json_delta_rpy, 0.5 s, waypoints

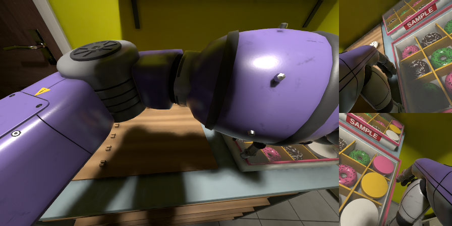R 408 -482 63, 1 1 -100, 100 -10 1, 91, tips 11 -5 124, 20 102 126, 4 102 125, -13 102 122. L 392 -202 65, 0 2 -100, -99 -13 -1, 60, tips 7 -10 124, 20 -85 125, 6 -85 125, -10 -41 64. Base. Camera 221 -6 323, 76 -5 -65, -7 -100 0

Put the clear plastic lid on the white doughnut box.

{"right": {"position": {"x": -0.6, "y": 8.2, "z": -2.3}, "rotation": {"roll": 0.5, "pitch": 0.0, "yaw": 0.6}, "grip": 0.93, "thumb": {"thumb_x": 11.9, "thumb_y": 0.6, "thumb_z": 1.0}, "index": {"index_x": 7.7, "index_y": -3.7, "index_z": 1.6}, "middle": {"middle_x": 0.0, "middle_y": 0.2, "middle_z": 0.0}, "ring": {"ring_x": 0.1, "ring_y": -0.4, "ring_z": -0.1}}, "left": {"position": {"x": -0.3, "y": -6.0, "z": -0.7}, "rotation": {"roll": -0.7, "pitch": -0.2, "yaw": -0.6}, "grip": 0.62, "thumb": {"thumb_x": 7.7, "thumb_y": 0.1, "thumb_z": 0.0}, "index": {"index_x": 4.0, "index_y": 1.1, "index_z": 0.1}, "middle": {"middle_x": 0.0, "middle_y": 0.6, "middle_z": 0.1}, "ring": {"ring_x": 0.0, "ring_y": 0.0, "ring_z": 0.1}}}
